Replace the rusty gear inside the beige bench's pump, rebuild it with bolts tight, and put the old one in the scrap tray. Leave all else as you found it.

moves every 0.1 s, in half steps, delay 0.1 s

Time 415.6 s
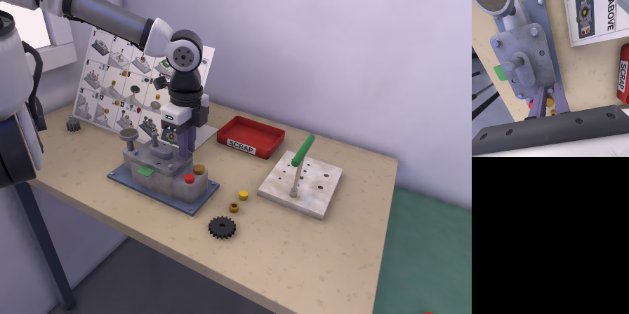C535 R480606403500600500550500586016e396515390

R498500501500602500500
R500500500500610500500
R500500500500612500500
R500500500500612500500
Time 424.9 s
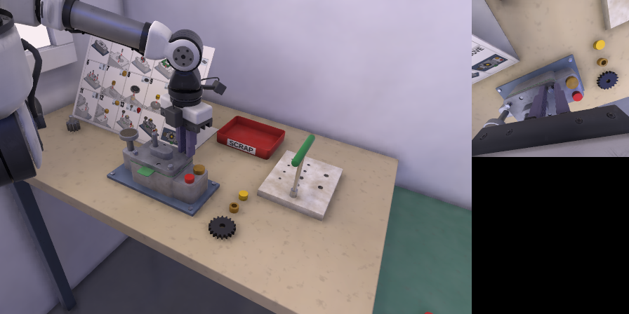C535 R480606403500600500572500431016e393524391

R500500500500614500500
R502500499500612500500e497518502
R502502499499612498500
R500502500499612498500
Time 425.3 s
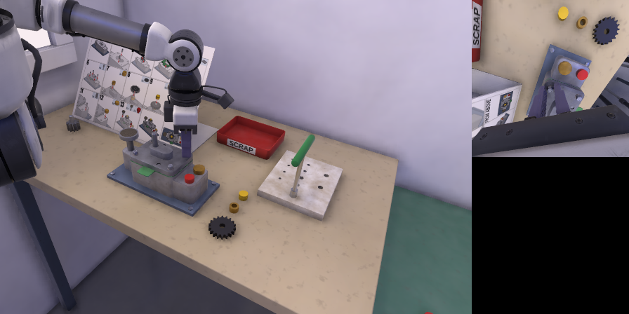C535 R480606403500600500501500400016e393527391

R498500501500612500500
R498500501500612500500
R500500500500614500500
R500500500500614500500
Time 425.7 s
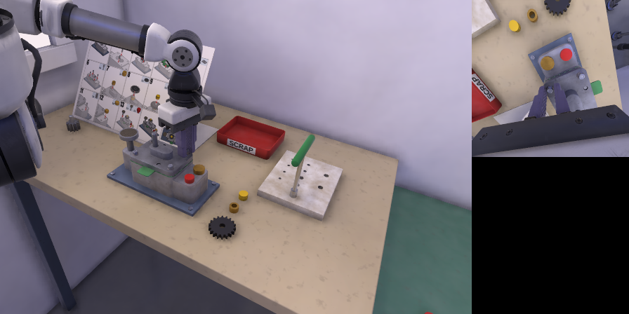C535 R480606403500600500430500429016e392529391

R499500498500612500500
R499500498500612500500
R500498500500612500500
R500498500500612500500
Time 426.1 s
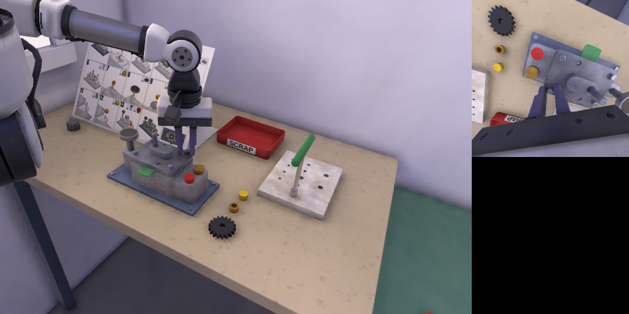C535 R480606403500600500400500501016e391530391

R501500502500612500500
R500500500500606500500
R502500499500590500500
R502500499500566500500
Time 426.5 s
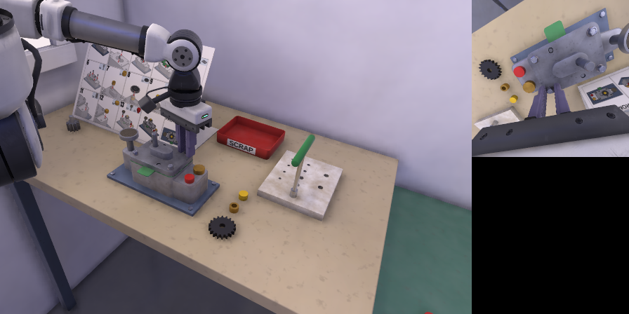C535 R480606403500600500428500569016e391531391

R501500502500534500500
hold
R500500500
R500500500500500500500
hold
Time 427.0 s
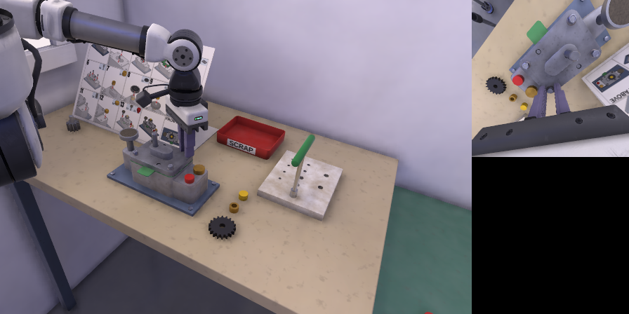C535 R480606403500600500445500583016e391532391

R500500500
R500500500500500500492
hold
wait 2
R500500500
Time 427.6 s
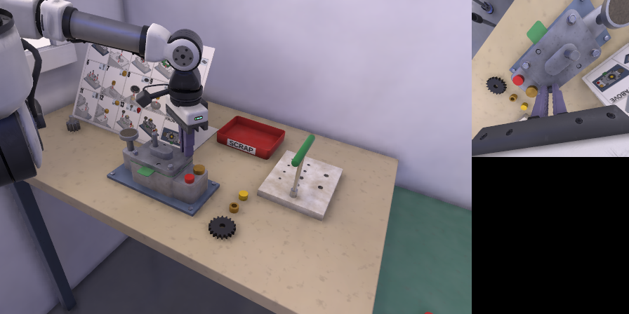C535 R480606403500600500445500583009e391532391

R500498500500500500497
R500498500500490500500
R500498500500466500500
R500498500500438500500
R500498500500412500500e500498500
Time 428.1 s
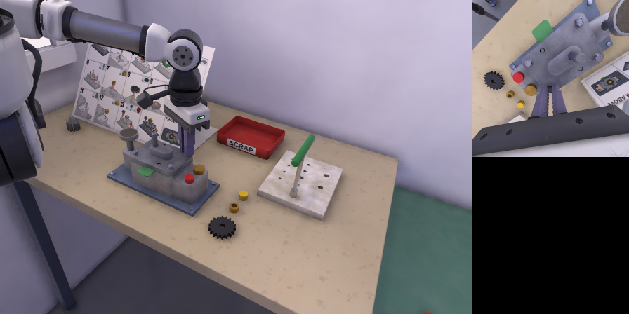C535 R480606403500600500433500574009e391531391

R500498500500394500500
R500498500500388500500
R500498500500388500500
R500498500500388500500
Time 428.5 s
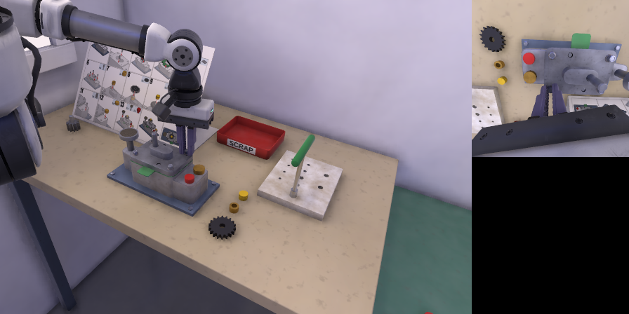C535 R480606403500600500401500510009e391531391

R500498500500386500500
R498498501500386500500
R499500498500388500500
R499502498500388500500e502496499
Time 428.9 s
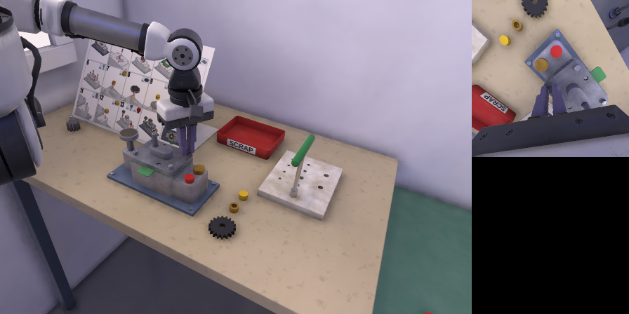C535 R480605403500600500423500436009e392528391

R499502498500388500500
R500500500498388501500
R500498500498388501500
R500498500500386500500
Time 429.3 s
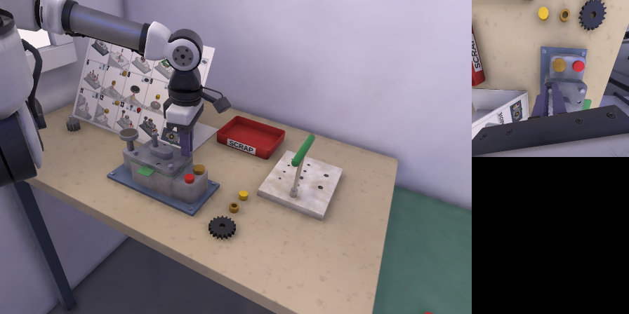C535 R480606403500600500491500400009e392527391

R500500500500386500500
R500500500500388500500
R500500500500388500500e502492499
R500500500500388500500
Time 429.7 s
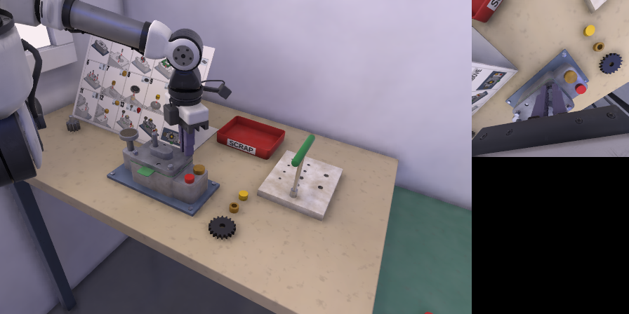C535 R480606403500600500565500424009e393524391

R500500500500388500500
R500500500500388500500
R500500500500386500500
R500500500500386500500
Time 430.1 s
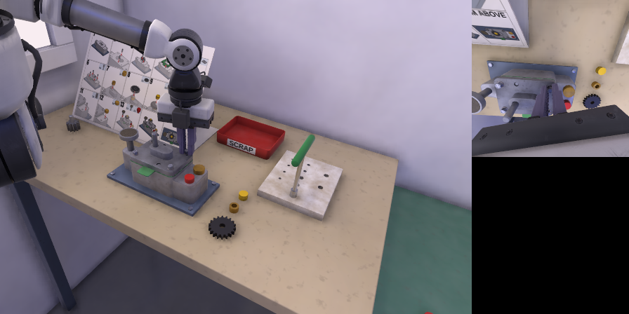C535 R480606403500600500600500493009e394522391

R500500500500388500500e504490500
R500500500500388500500
R500500500500394500500
R500500500500410500500
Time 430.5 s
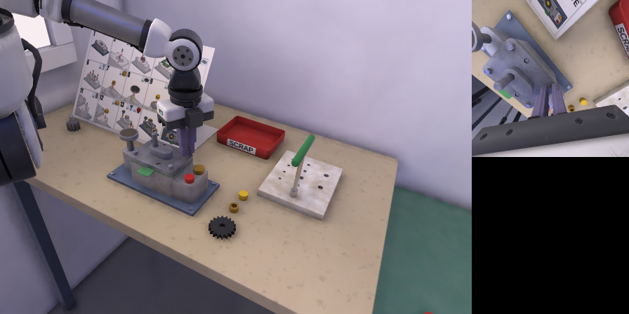C535 R480606403500600500575500566009e395519390

R500500500500434500500
R500500500500466500500
hold
hold
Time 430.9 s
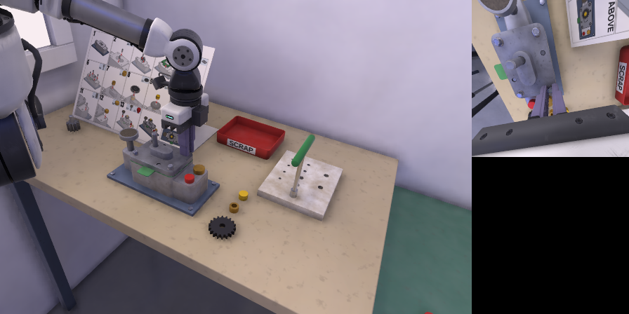C535 R480606403500600500544500590009e395517390

hold
R500498500
hold
R500496500
R500496500
R500496500
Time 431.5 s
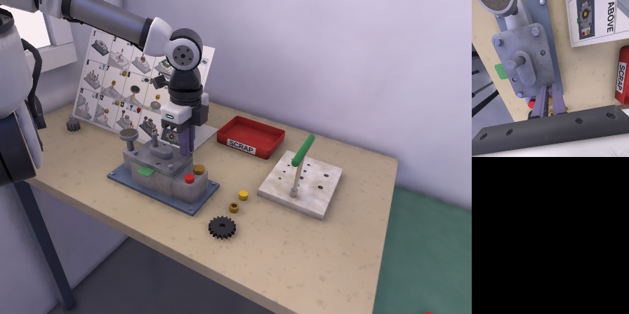C535 R480605403500600500545500589009e395516390

R500496500
R500496500
hold
R500498500
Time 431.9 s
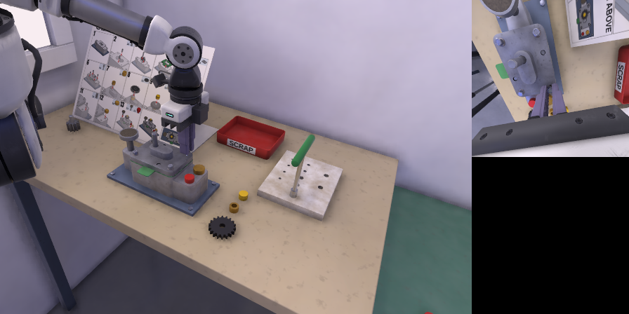C535 R480604403500600500545500589009e395516390

hold
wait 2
R500502500
R500504500
R498504501
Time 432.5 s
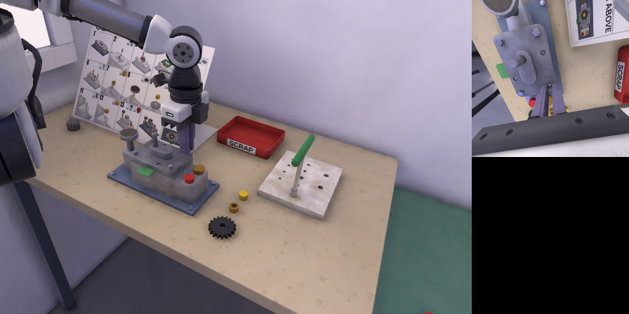C535 R480604403500600500545500589009e395516390

R498504501
R498506501
hold
hold
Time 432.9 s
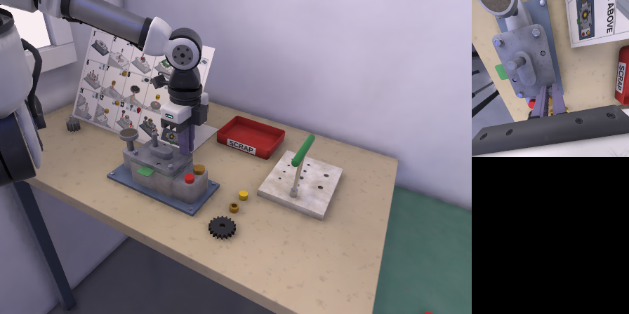C535 R480605403500600500545500589009e395516390

R500500500
hold
hold
R500500500500500500510
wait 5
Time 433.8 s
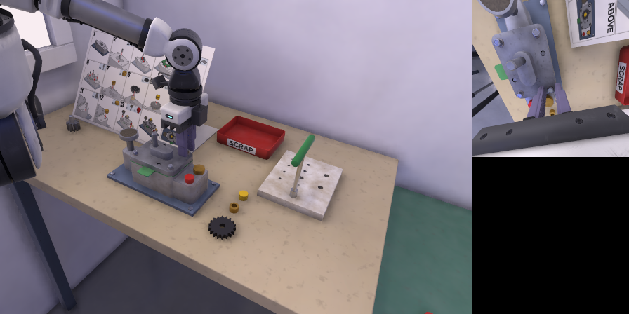C535 R480606403500600500545500589019e395517390

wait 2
R500496500498500501500
R500490500
R502482499
R500476500500504500500
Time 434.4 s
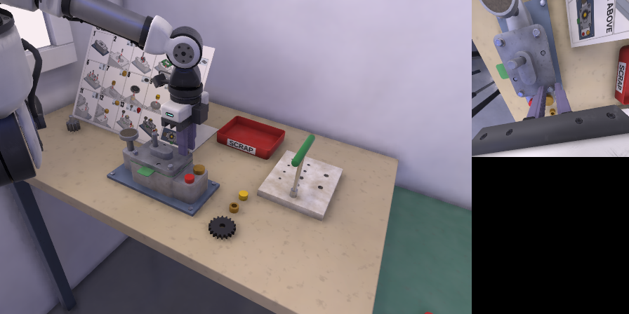C535 R480604403500600500545500589019e395516390

R498476504500530500500
R494482509500558500500
R489490512500582500500
R485496514500596500500
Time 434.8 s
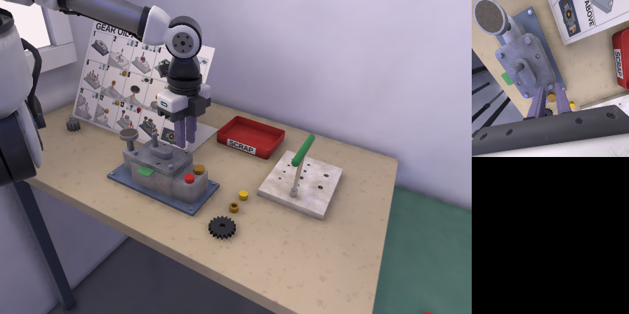C535 R479600404500600500567500574019e394515389

R483498515500602500500
R485498514500602500500e482526497
R488496515500602500500
R488496515500602500500
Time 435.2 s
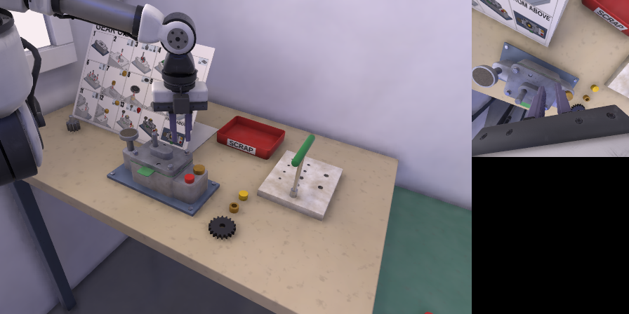C535 R476599407500600500599500513019e391519388

R486496516500602500500
R487496513500602500500
R489496512500602500500
R490498514500602500500
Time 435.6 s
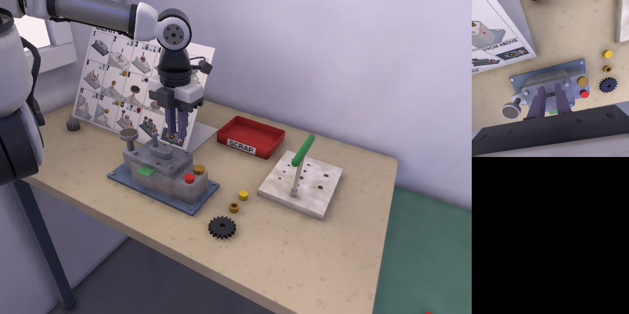C535 R473598410500600500583500444019e388523387

R488498515500602500500
R487498513500602500500
R486498508500602500500
R484500505500602500500
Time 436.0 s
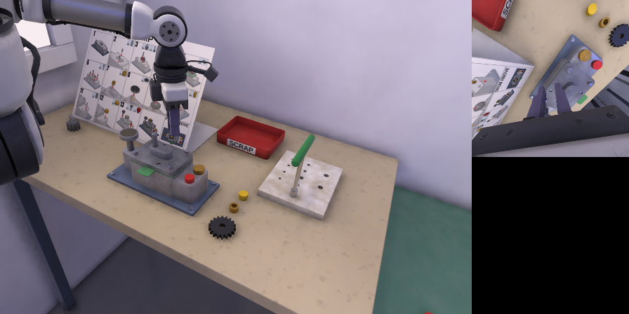C535 R471598413500600500526500403019e386526386

R483502503500602500500
R482504504500602500500
R482504504500602500500e482524490
R479506504500602500500
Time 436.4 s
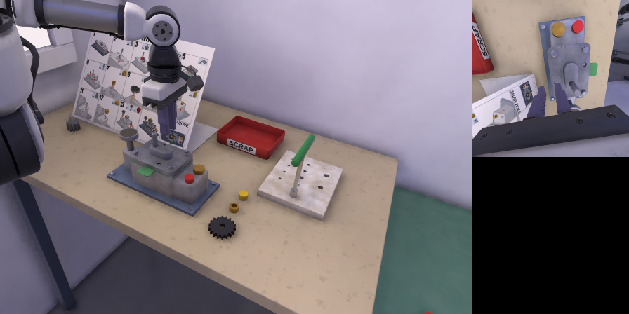C535 R467598414500600500456500410019e383529384

R480506503500602500500
R482504502500602500500
R482502502500602500500
R481502500500602500500
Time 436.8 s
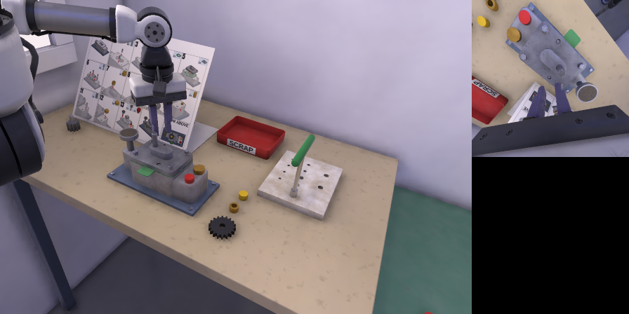C535 R463599414501600500408500462019e379533382

R479504501500604500500
R480504503500600500500
R483510503500586500500
R488516503500568500500
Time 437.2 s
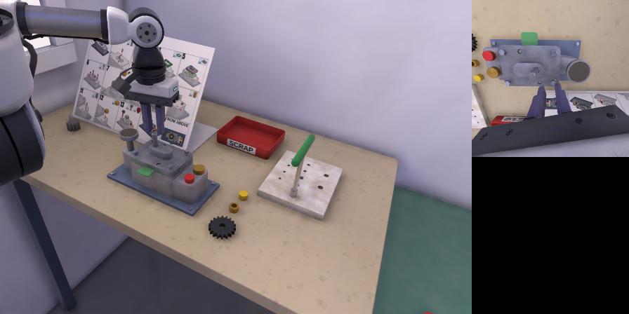C535 R459600414501600500405501531019e376535379

R492522503500540500500
R497522502501516502500
R500518500
R502512499500500500500
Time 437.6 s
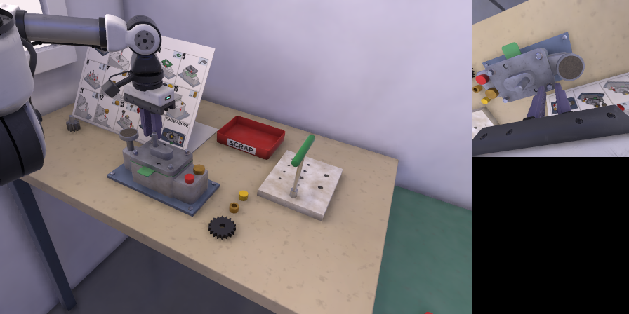C535 R458604415500600500415500553019e375537379

R500508500
R500506500
R500504500
R500504500
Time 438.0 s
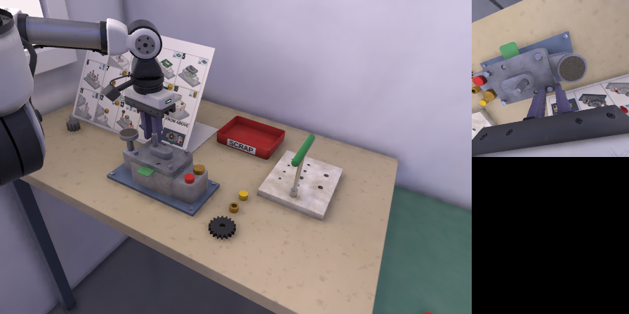C535 R458606415500600500415500553019e375538379

R499504498
R499506498
hold
hold
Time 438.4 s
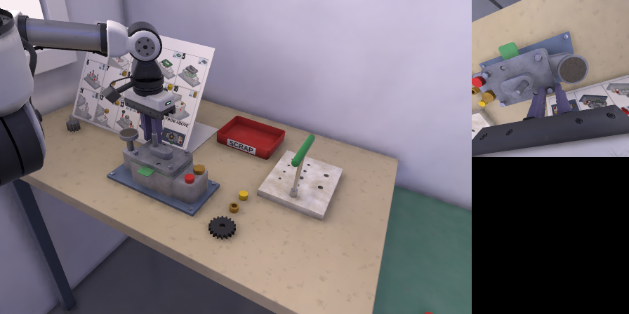C535 R458607414500600500415500553019e375539379

hold
R500500500500500500489
hold
hold
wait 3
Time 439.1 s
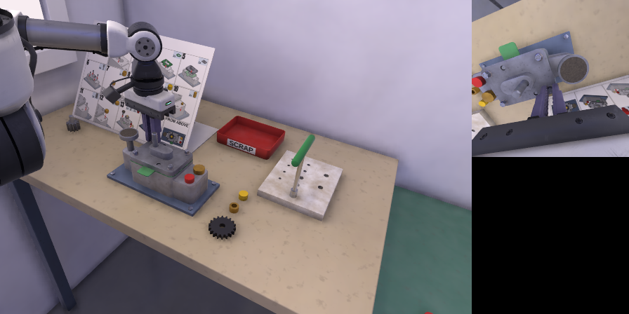C535 R458607414500600500415500553009e375539379

R500500500
R500498500
R500496500500486500500
R498496501500460500500
R500494500500432500500
R500494500500408500500e500500500
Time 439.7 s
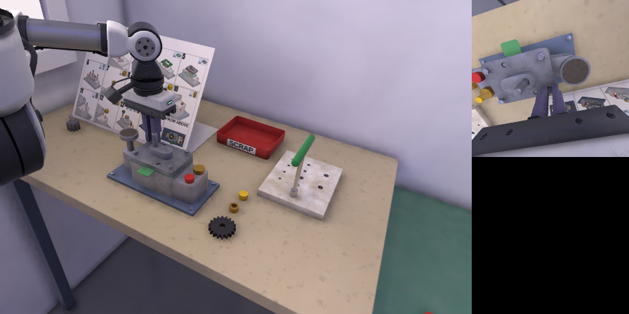C535 R458607414500600500412501547009e375539379

R500496500500392500500
R500496500500388500500
R500496500500388500500
R500496500500388500500
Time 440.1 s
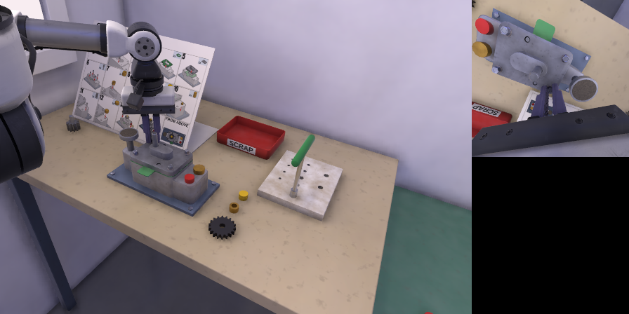C535 R458607414500600500403500474009e375538379

R500498500500386500500e500500500
R500498500500386500500
R503498501500388500500
R502496499500388500500
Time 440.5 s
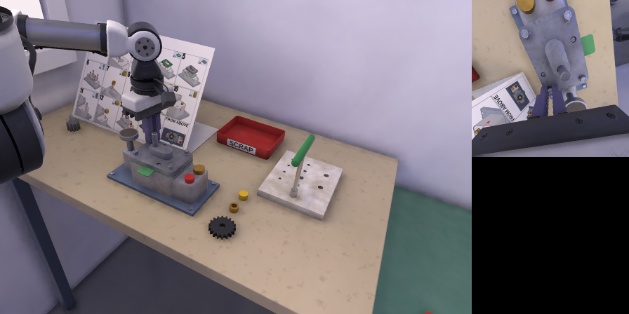C535 R458607414500600500451500413009e375538379

R503496501500388500500
R503496501500388500500e501504502
R501496502502388499500
R501498502502386499500
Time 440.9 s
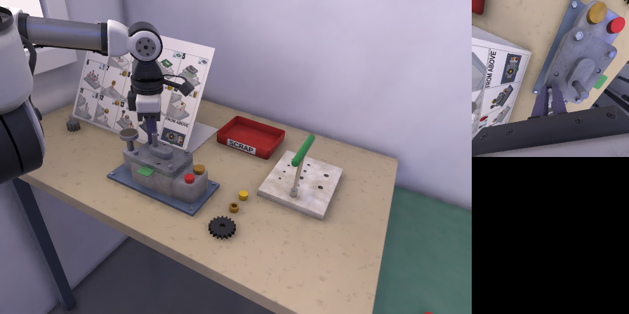C535 R458607414500600500527500404009e376538379

R501498502500386500500
R501496502500388500500
R501498502500388500500
R501498502503388501500
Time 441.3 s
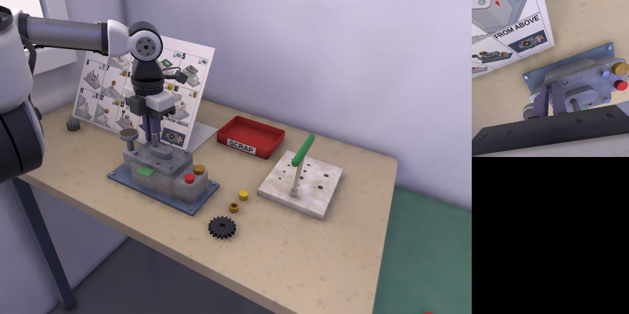C535 R458607414500600499588500452009e376537379

R501498502501386502500
R501498502500386500500
R501498502500388500500e500502500
R501500502502388499500
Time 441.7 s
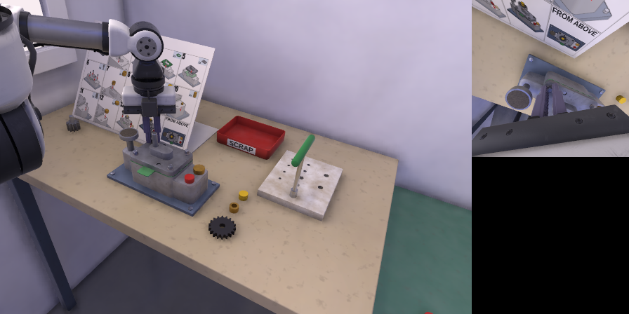C535 R458607414499600499598501520009e376536379

R501498502500388500500
R501498502500386500500
R500498500501396502500
R500498500501414502500
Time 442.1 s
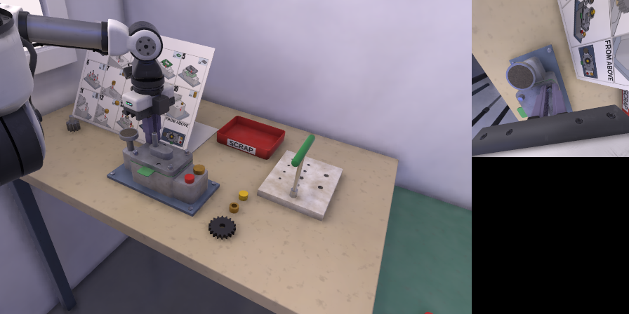C535 R458606414500600499546501589009e376536379

R500498500500442500500e500502500
R500498500500472500500
hold
hold
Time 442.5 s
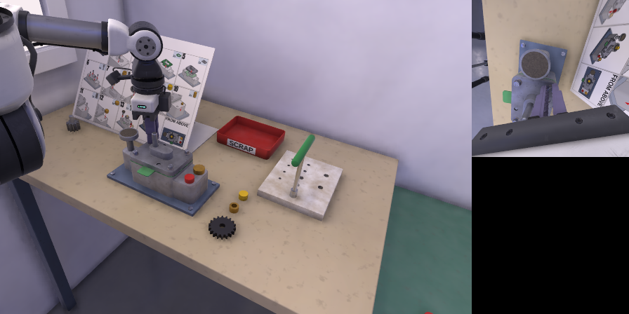C535 R458606414500600499504501600009e376536379

R500498500500500500507
hold
hold
hold
hold
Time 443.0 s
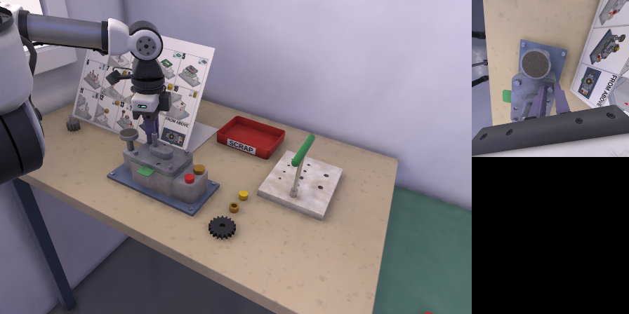C535 R458606414500600500504500600016e376535379

R500502500
R500502500500504500500
R500502500500526500500
R500502500500554500500
R500500500500582500500
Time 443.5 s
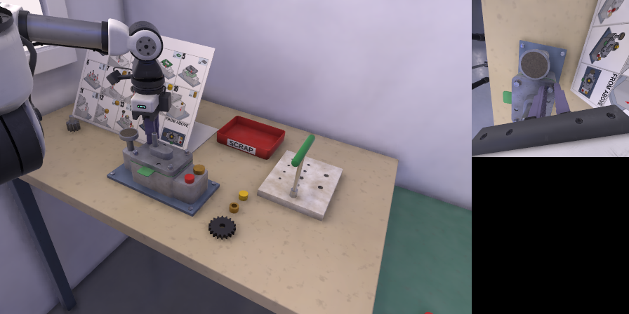C535 R458606414500600500506500600016e376536379

R500500500500602500500
R500500500500610500500e500508500
R500500500500612500500
R500500500500612500500
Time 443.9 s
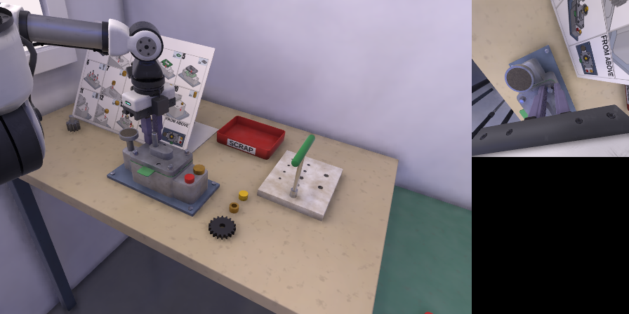C535 R458607414499600500569500572016e376536379

R500498500500614500500
R500500500500614500500
R500500500500612500500
R500500500500612500500
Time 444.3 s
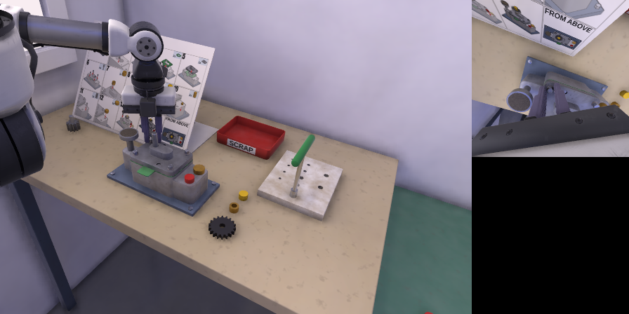C535 R458606414499600500600501501016e376536379

R500498500500612500500
R500500500500612500500e497510499
R501500502500612500500
R500502500500614500500
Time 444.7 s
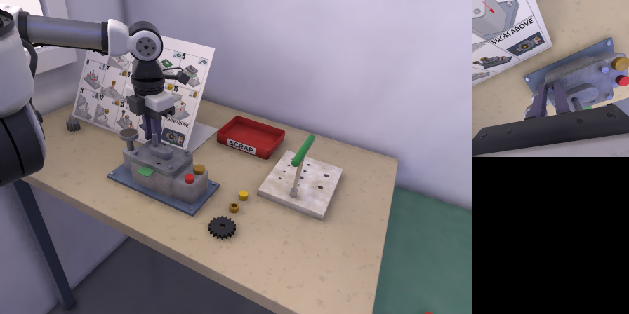C535 R458606414499600501571501430016e376537379

R498502501500614500500
R498500501500612500500
R498500501498612501500e500506500
R500500500498612501500
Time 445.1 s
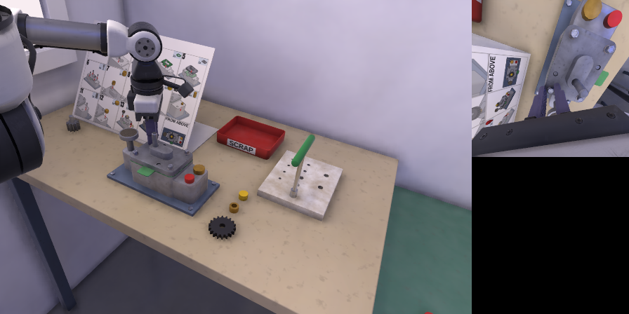C535 R458607415500600501500501400016e375537379

R502500499500612500500
R501498502500612500500
R500500500500614500500
R500500500500614500500
